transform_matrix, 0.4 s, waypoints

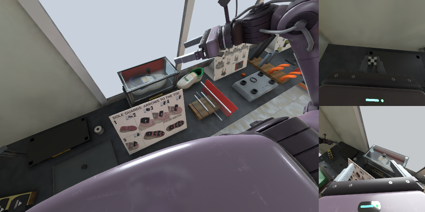R 449 -241 1378, 56 63 -54, 72 -69 -7, 110. L 490 664 1046, 74 9 -66, 13 -99 0, 20. Base. Camera 118 -23 1625, 49 -19 -85, -35 -94 0
right matrix: 0.416 0.718 0.558 0.449 0.351 -0.693 0.630 -0.241 0.839 -0.067 -0.540 1.378; gripper: 0.110
left matrix: 0.659 0.127 0.741 0.490 0.087 -0.992 0.092 0.664 0.747 0.004 -0.665 1.046; gripper: 0.020
base: 0.000 0.000 0.000

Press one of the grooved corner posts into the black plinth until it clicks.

right matrix: 0.415 0.718 0.558 0.448 0.350 -0.693 0.631 -0.241 0.840 -0.067 -0.539 1.378
left matrix: 0.659 0.127 0.741 0.509 0.087 -0.992 0.092 0.666 0.747 0.004 -0.665 1.046; gripper: 0.000
